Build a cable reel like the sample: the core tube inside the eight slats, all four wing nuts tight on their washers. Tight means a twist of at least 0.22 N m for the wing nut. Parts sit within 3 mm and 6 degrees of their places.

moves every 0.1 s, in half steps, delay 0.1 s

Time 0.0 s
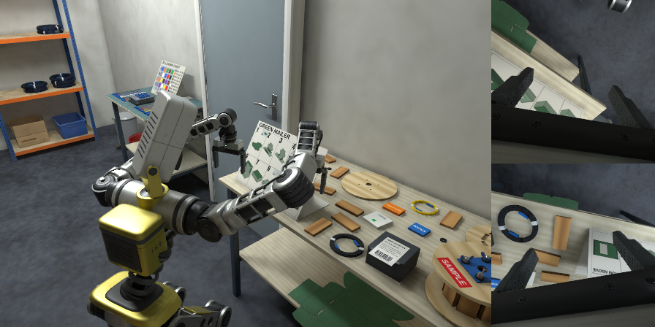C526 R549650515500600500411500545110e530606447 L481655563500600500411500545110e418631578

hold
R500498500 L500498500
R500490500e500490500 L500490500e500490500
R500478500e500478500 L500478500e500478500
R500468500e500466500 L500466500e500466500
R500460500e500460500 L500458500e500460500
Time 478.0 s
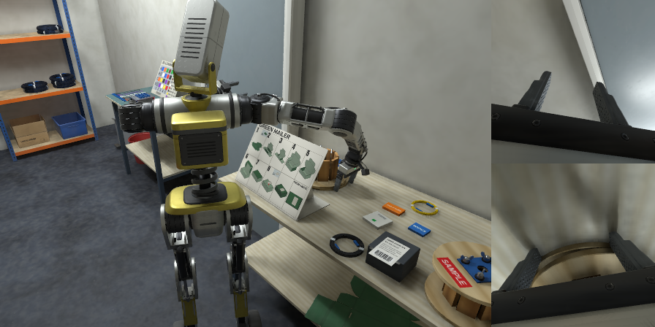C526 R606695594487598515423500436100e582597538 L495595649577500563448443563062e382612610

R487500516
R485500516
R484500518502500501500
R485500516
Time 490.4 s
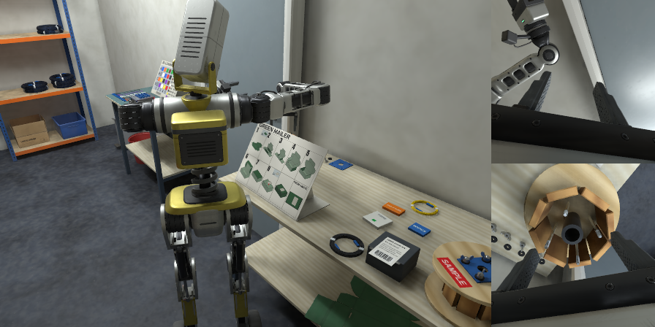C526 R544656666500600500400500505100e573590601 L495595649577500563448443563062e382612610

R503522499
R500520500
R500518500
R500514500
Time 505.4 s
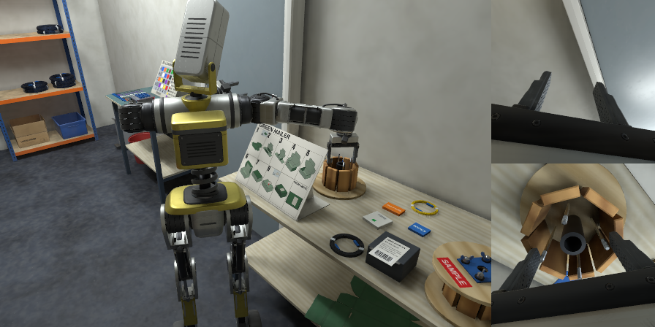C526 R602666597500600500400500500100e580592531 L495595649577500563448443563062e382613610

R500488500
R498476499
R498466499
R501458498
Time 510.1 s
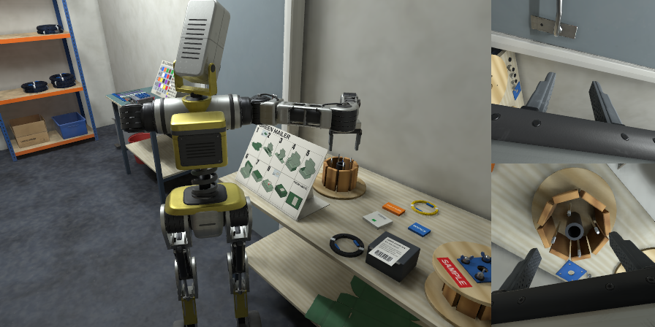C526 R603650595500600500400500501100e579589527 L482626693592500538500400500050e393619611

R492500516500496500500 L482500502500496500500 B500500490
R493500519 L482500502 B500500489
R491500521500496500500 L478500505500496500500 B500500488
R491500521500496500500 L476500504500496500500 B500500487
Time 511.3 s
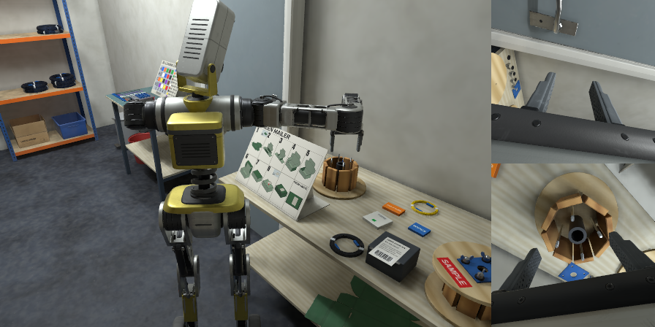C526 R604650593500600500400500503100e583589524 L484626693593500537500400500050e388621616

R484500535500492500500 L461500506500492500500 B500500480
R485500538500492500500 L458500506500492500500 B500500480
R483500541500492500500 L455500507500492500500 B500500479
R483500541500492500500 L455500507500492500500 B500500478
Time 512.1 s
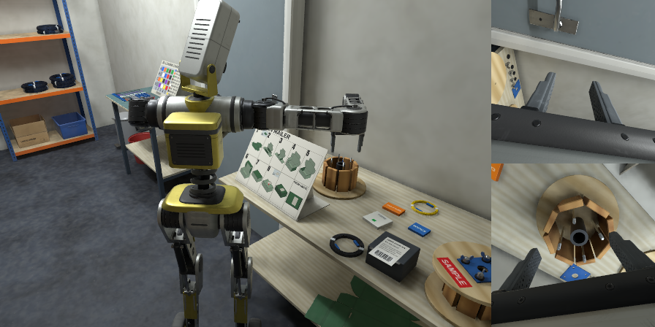C526 R604650591500600500400500504100e586590522 L486626692593500536500400500050e384622621

R481500547501490498500 L450500508500490500500 B500500476
R481500547500490500500 L450500508500490500500 B500500475
R480500549500490500500 L450500508500490500500 B500500475
R480500549502490501500 L447500509500490500500 B500500475
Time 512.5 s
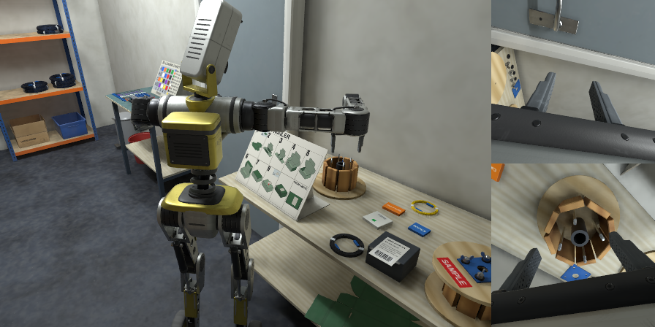C526 R604650591500600500400500504100e587590521 L486626692593500536500400500050e382623624

R480498549502490501500 L447500509500492500500 B500500475
R480498549500490500500 L447500509500490500500 B500500475
R481500552500490500500 L447500509500490500500 B500500475
R481502552500490500500 L445500507500490500500 B500500474
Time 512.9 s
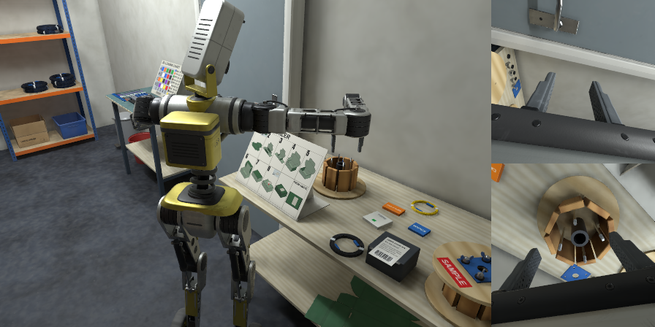C526 R604650591500600500400500504100e588591520 L486626692593500536500400500050e380623626

R480500549500490500500e507498545 L445500507500490500500 B500500474
R480500549500490500500e507496545 L447500509500490500500 B500500474
R481500552500490500500e508500546 L447500509500490500500 B500500475
R480502554500490500500e506500547 L444502509500490500500 B500500475
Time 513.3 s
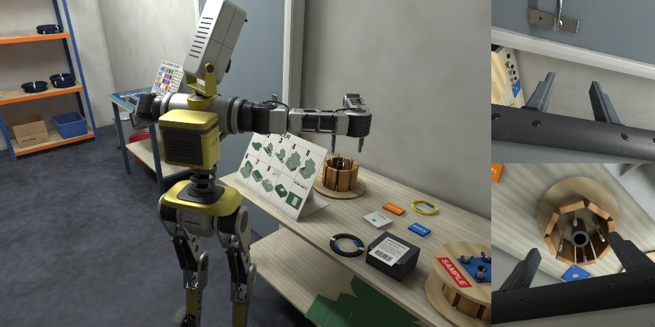C526 R604650590500600500400500504100e589591520 L486626692593500536501400500050e379622628

R480500554500490500500e506498547 L444500509501490498500 B500500475
R480498549501490498500e505498544 L445498507501490498500 B500500475
R480498549501490498500e503500543 L447500509500490500500 B500500475
R482500550500490500500 L447500509500490500500 B500500476
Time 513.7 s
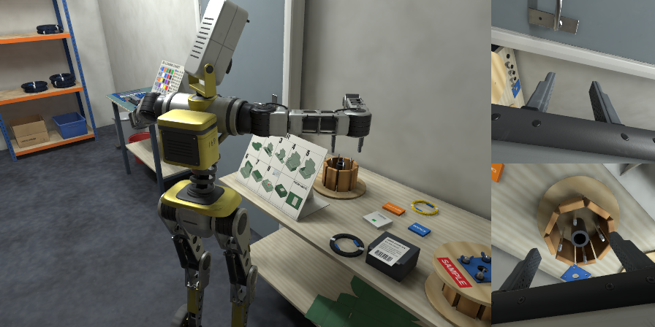C526 R604650591500600500400500504100e589591520 L486626692593500536500400499050e377623629

R480502549500490500500 L447500509500490500500 B500500476
R480500549500490500500 L447502509498490499500 B500500476
R481500547502490501500 L450500508500492500500 B500500476
R481500547502490501500 L450500508500492500500 B500500477
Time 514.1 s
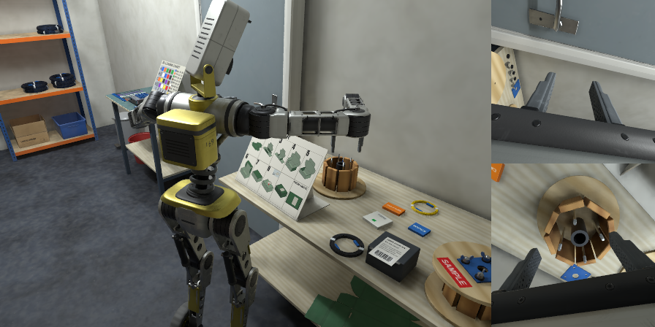C526 R604650591500600500400500504100e588591521 L486626692593500536500400500050e376622630

R481500547500492500500 L450498508500490500500 B500500478
R481500547500492500500 L450500508500490500500 B500500479
R482500546500490500500 L452500507500492500500 B500500479
R483500544500490500500 L455500507500492500500 B500500479
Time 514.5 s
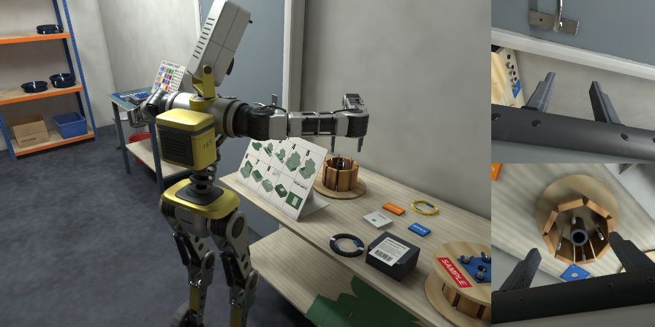C526 R604650592500600500400500503100e587592521 L485626693593500536500400500050e375621631

R485500542500492500500 L456500505500492500500 B500500480
R484500540501492498500 L457500508500492500500 B500500481
R484500540501492498500 L457500508500492500500 B500500481
R484500540500492500500e496494536 L458500506501492498500 B500500482
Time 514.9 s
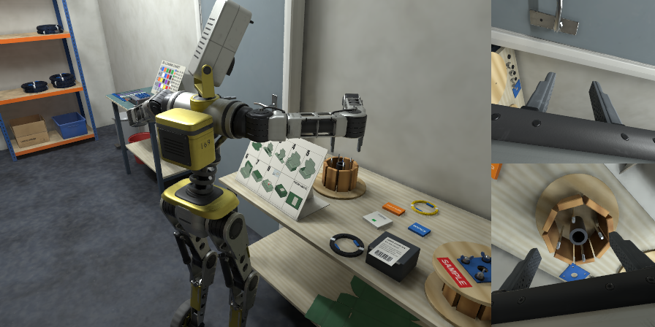C526 R604650592500600500400500503100e586592522 L485626693593500536500400500050e375620631

R485500538500494500500 L461500506501492498500 B500500483
R486498536500494500500 L462500507500492500500 B500500484
R487500535500492500500 L463500505500494500500 B500500484
R487500532500492500500 L466500504500494500500 B500500485
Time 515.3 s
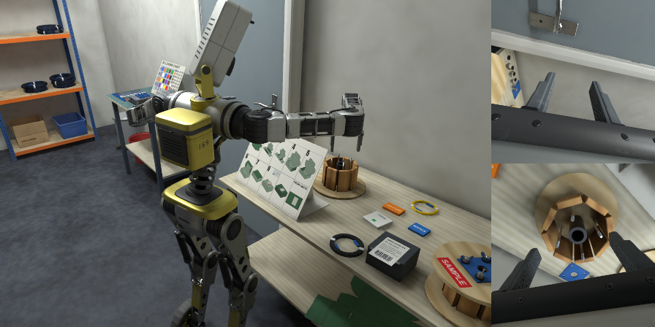C526 R604650593500600500400500503100e584592523 L484626693593500537500400500050e374620631

R487500532500494500500 L468500505500494500500 B500500486
R488500530500494500500 L468500505500494500500 B500500487
R489500528500494500500 L468500505500494500500 B500500488
R490500527500496500500 L471500505500494500500 B500500489
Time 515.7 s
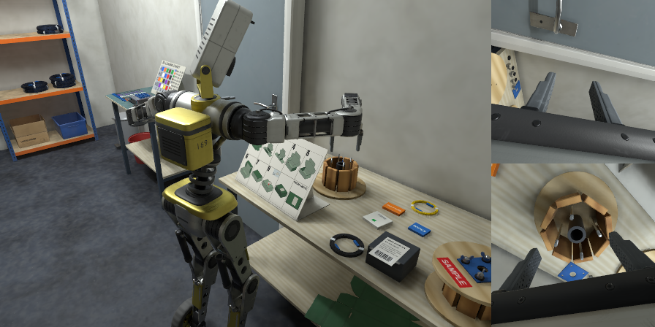C526 R603650593500600500400500502100e582592524 L483626693593500537500400500050e374620631

R489500524500496500500 L475500503500496500500 B500500490
R490500522500496500500 L476500504500496500500 B500500491
R491500521501496498500 L479500503500496500500 B500500493
R493500519501496498500 L481500504500496500500 B500500494
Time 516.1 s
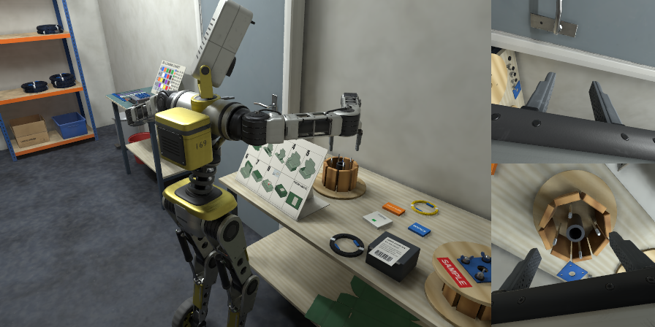C526 R603650594500600500400500502100e581592526 L482626693593500537500400500050e374619630

R495500516500496500500 L483500504500496500500 B500500494
R497500512 L486500503 B500500495
R495500511500498500500 L487500501500498500500 B500500496
R495500511 L490500501 B500500497
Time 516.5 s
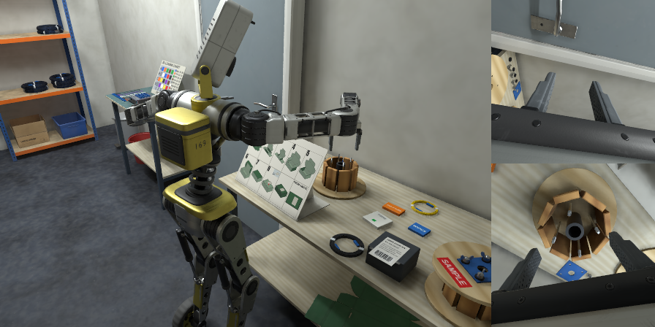C526 R603650595500600500400500501100e580592527 L481626693592500538500400500050e373619629

R497500508500498500500 L493502500500498500500
R498500506 L493500500
R497500505 L493500500500498500500
R498500503
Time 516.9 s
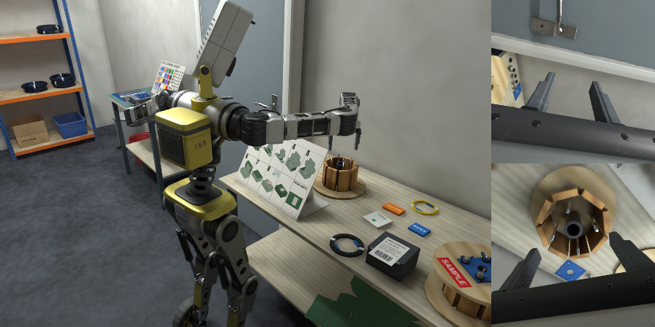C526 R602650596500600500400500500100e580593528 L480626693592500539500400500050e373619628

R498500503500498500500 L497500501
hold
R500500500
hold
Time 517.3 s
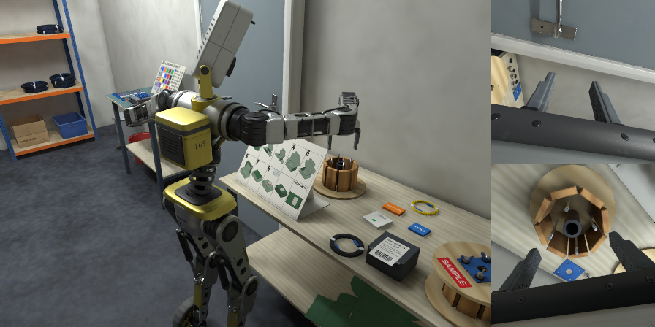C526 R602650597500600500400500499100e579593528 L480626693592500539500400500050e372619628

hold
hold
R500498500500496500500 L503500499500502500500
R498498499498490499504 L506502499500504500500
R498496499497484498500 L511504498500506500500
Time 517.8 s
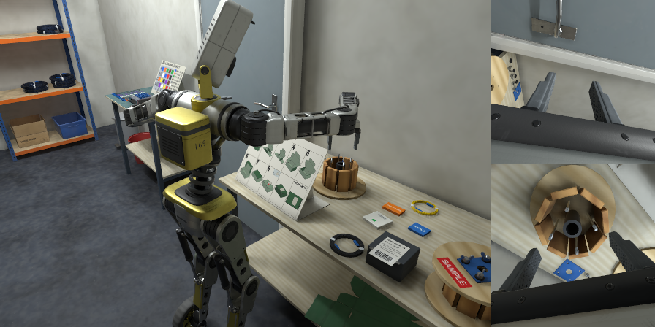C526 R602650597500600500400500498100e579593528 L480626693592500539500400500050e372619628

R498496499497476498500 L515502495500510500500
R499494497495470497500 L518504495500512500500
R500494496492466497500 L519506493500514500500
R499492497492464497500 L520506491500516500500
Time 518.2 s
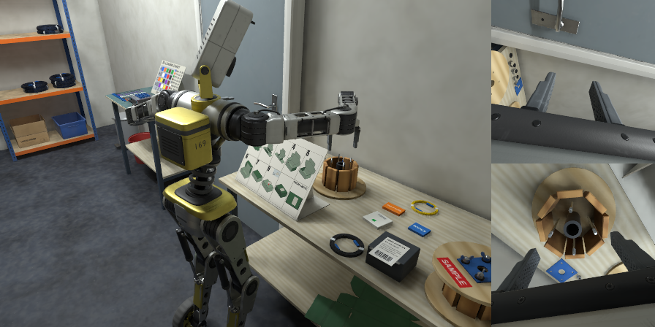C526 R602649596502600497402502482104e579592529 L483627692595500533500400500050e374619630

R499492497495464497504 L520506491500516500500
R498492496495464497500 L522506492500514500500
R499494494492464497500 L523506491500514500500
R499494497492464497500 L522506492500516500500
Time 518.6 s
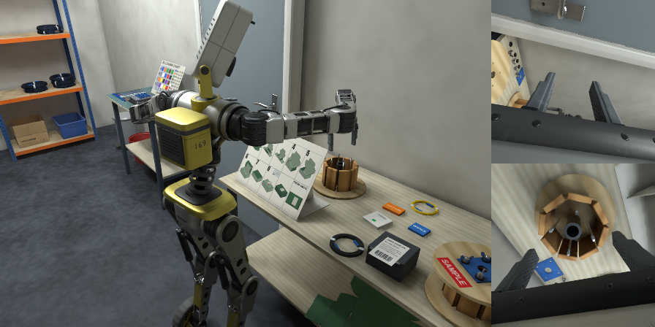C526 R601648596506600494410502456108e579591530 L487628691598500522500400500050e378618634

R499494497495464497500 L519506493499516502500
R499492497495464497500e501490498 L520506491500514500500
R499492497493464496500e500488500 L521506490500514500500
R498494499493464496500e499490497 L520508491500516500500
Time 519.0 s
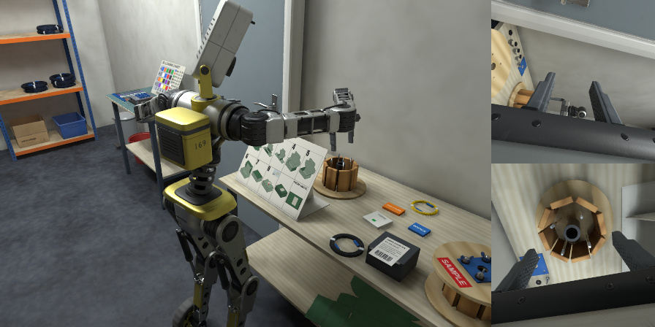C526 R601646595510599491425501433108e579590530 L492629689599500511500400500050e382619638

R497496501494464494500e500492496 L520506494500516500500
R497494501495464492500 L522504492500514500500
R496494500497466491500 L520504491500514500500
R496496500498466489500 L520506491500514500500
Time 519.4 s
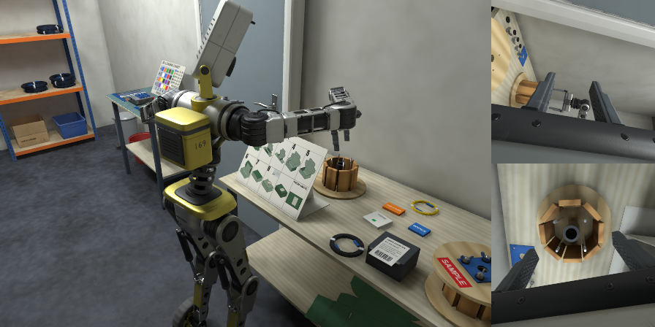C526 R601645595517598490446501416108e579588529 L496630687600500499500400500050e387621641

R496498502499466487500 L520506491500516500500
R496498502498466489500 L520506491500516500500
R494498501498466489500 L520506491500514500500
R494498501499464487500 L519506493500514500500
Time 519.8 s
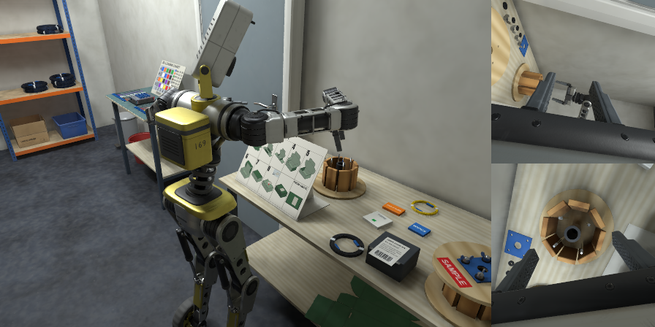C526 R600644595528596494470503405108e580587526 L500632685599500488500400500050e393623643

R493498503499464487500 L519504493500514500500
R495498504498466489500 L520504494500514500500
R495498504498466489500 L522504495500514500500
R495498504498466489500 L522508492499516502500
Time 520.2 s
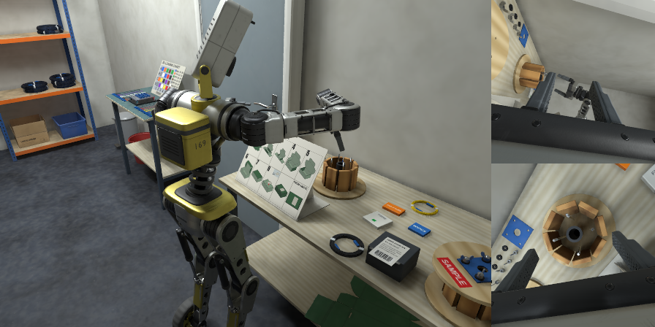C526 R599644596537593502496503400108e581587523 L505633684597500478499400500050e400625646

R493496503498466489500e502490482 L520508491499516502500
R494496506499468490500 L516506494500514500500
R495496504501474491500 L513504494500510500500
R496498502500482493500 L509502497500508500500
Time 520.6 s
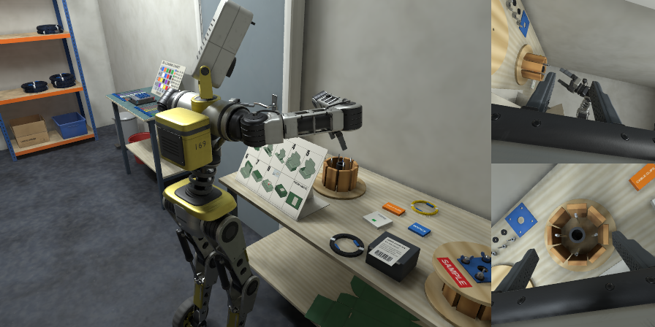C526 R597643597543590510521501402108e581585520 L509634682594500467500400500050e408627648

R497500501498488496500 L507502497
L503500499500502500500
R500500500500498500500
L500500500
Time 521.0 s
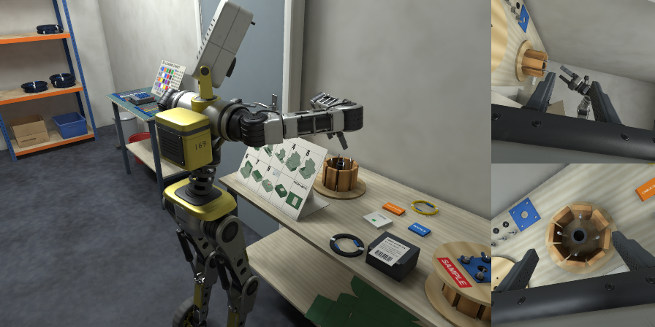C526 R597643597545588514531499405108e581585518 L510635682593500463500400500050e411627649

hold
hold
R499500502 L496500502 B500500499
R500500504 B500500496
R498500506 L493500503500498500500 B500500493
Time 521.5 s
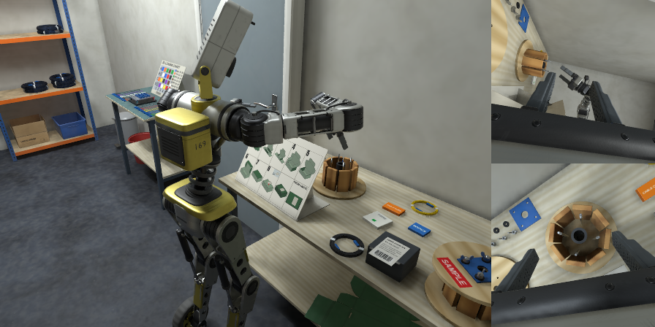C526 R597643597545588514531500405108e581585518 L510635682593500463500400500050e411627649

R497500508500498500500 L492500502 B500500491
R494500513 L488500504500498500500 B500500489
R492500516500496500500 L484500506500496500500 B500500486
R491500521500496500500 L477500509500496500500 B500500484
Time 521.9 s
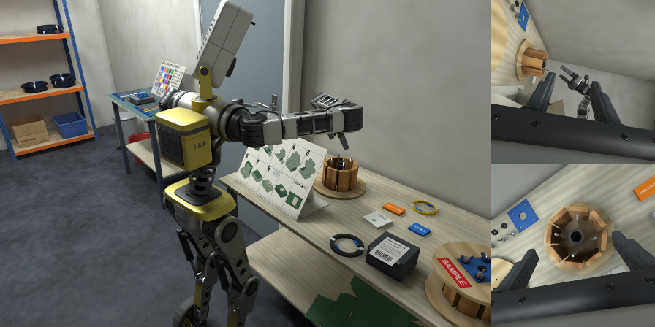C526 R597643595545588514530500404108e581585517 L512635681592500461500400500050e412626650

R489500524500494500500 L475500510500494500500 B500500482
R488500530500494500500 L472500510501494498500 B500500481
R487500532500494500500 L466500512500494500500 B500500479
R484500535500492500500 L462500514500494500500 B500500478
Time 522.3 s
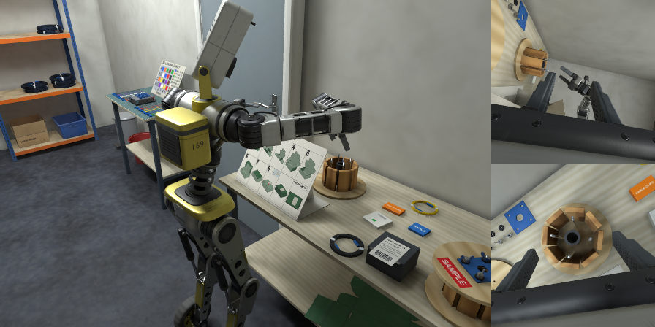C526 R598643593545588513528500404108e579585515 L514635680592500461500400500050e413626651

R485500538500492500500 L460500514500492500500 B500500477
R483500541500492500500 L459500516500492500500 B500500477
R482500543503490499500 L456500517500492500500 B500500476
R482500543503490499500 L456500517500490500500 B500500476
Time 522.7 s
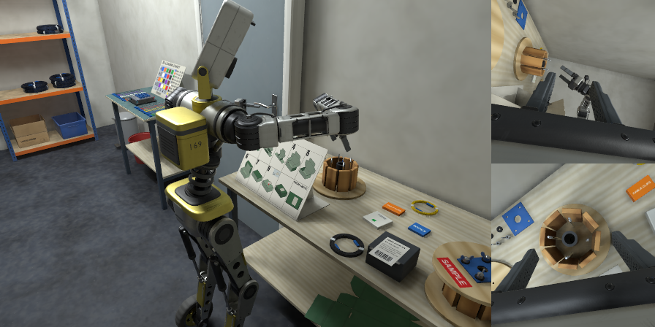C526 R599643592545588512527499404108e576586513 L516635680591500459500400500050e413624653

R482500543500492500500 L456500517500490500500 B500500477
R481498545500492500500e492494538 L456500517500492500500 B500500478
R483500544500490500500 L455500518500492500500 B500500479
R485500542500490500500 L457500515500492500500 B500500480
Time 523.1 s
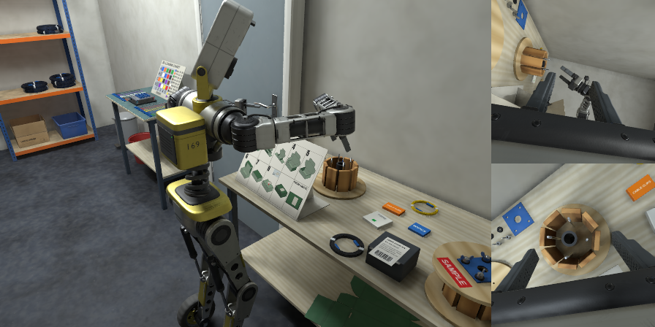C526 R599643592545588513527500404108e573586513 L516635680591500459500400500050e413620655

R484500540500492500500 L460500514500492500500 B500500482
R483498537500492500500 L462500514500492500500 B500500484
R486500533500492500500 L464500515500492500500 B500500486
R487500532500494500500 L468500513500494500500 B500500488
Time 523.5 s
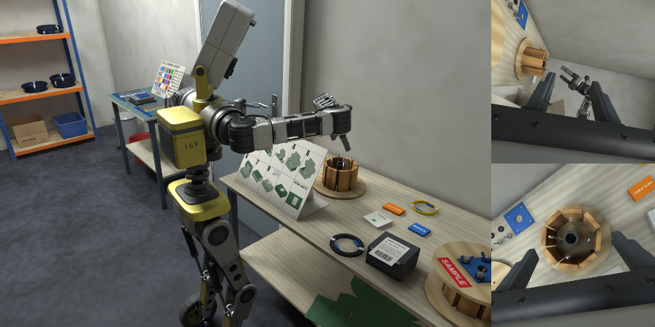C526 R599643593545588513528500404108e570586514 L515635680592500460500400500050e412615657

R489500528500494500500 L473500509500496500500e483474501 B500500490
R490500522 L476500508500496500500 B500500493
R494500517500496500500 L480500506500496500500 B500500495
R493500515 L484500506
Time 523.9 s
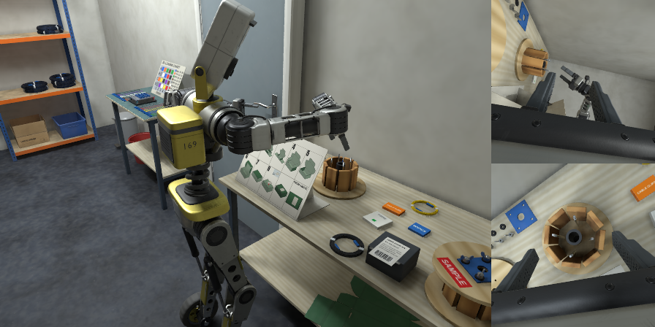C526 R598643594545588513529500404108e568587515 L513635681592501461500400500050e411609658

R494500513501498498500 L488500504498498499500
R496500509501498498500 L491500503
R498500506500498500500 L493500503500498500500
hold
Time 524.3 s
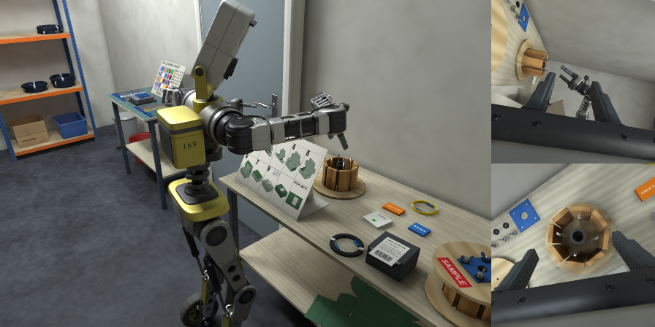C526 R597643597545588514531500405108e568587517 L511635681593500462500400501050e410607658

L500500500
hold
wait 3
L500504500
Re500504500 L500508500e500508500
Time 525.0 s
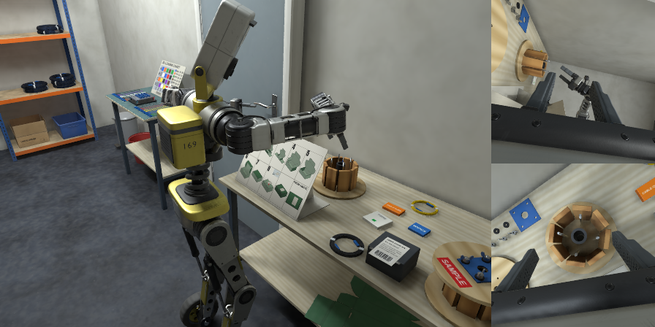C526 R597643597545588514531500405108e568587517 L510635682593500463500400500050e410606658

R500498500 L500512500
Re500508500 L500514500e500514500
Re500510500 L500518500e500518500
Re498514499 L500522500e499522502
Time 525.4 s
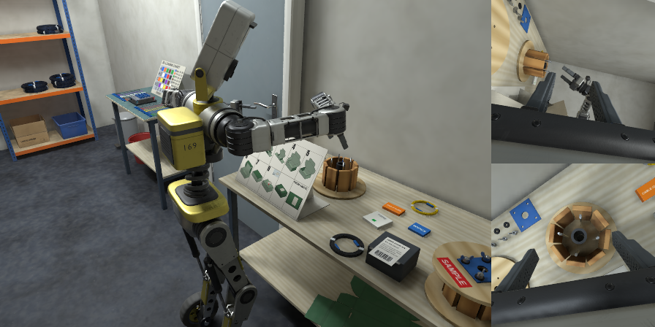C526 R597642597545588514531500405108e568588517 L510637682593500463500400500050e410609658

Re498512499 L500524500e499524502
Re498514499 L500528500e500528500
Re498514499 L500530500e500530500
Re497518501 L500534500e500534500
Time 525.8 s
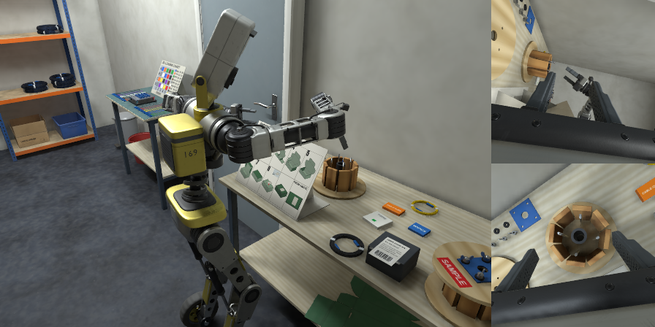C526 R597642597545588514531500405108e567591517 L510642682593500463500400500050e410614658

Re497520501 L500536500e500538500
Re497520501 L500538500e500540500
Re497522501 L500542500e500542500
Re496524502 L500542500e500542500
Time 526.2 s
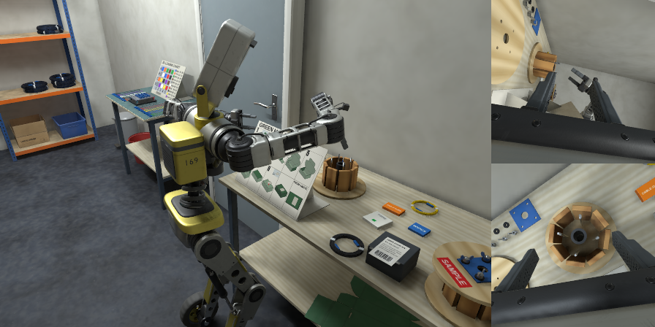C526 R597642597545588514531500405108e567595517 L510650682593500463500400500050e410622658

Re496522502 L500544500e500544500
Re496522502 L500546500e500544500
Re495522504 L500546500e503546499
Re495520504 L500546500e501546498
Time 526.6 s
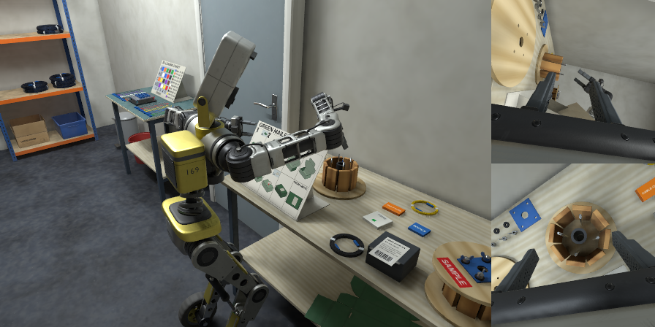C526 R597642597545588514531500405108e566600517 L510660682593500463500400500050e410631658

Re493520503 L500544500e501544498
Re493522503 L502542501e500542500
Re492524505 L502542501e500542500
Re491524506 L499544502e500542500
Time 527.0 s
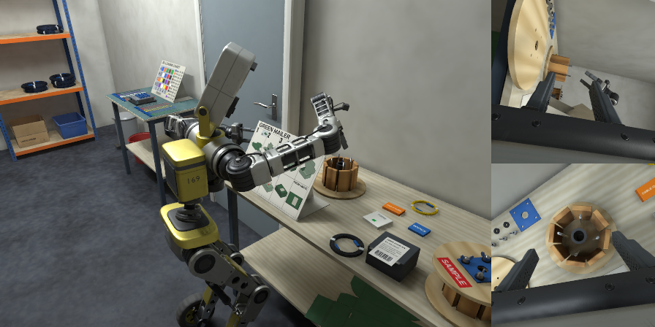C526 R597642597545588514531500405108e565604518 L510669681593500463500400500050e410641658

Re491524506 L499544502e500542500
Re491524506 L500542500e500542500
Re491522506 L500540500e500540500
Re491522506 L500540500e500540500
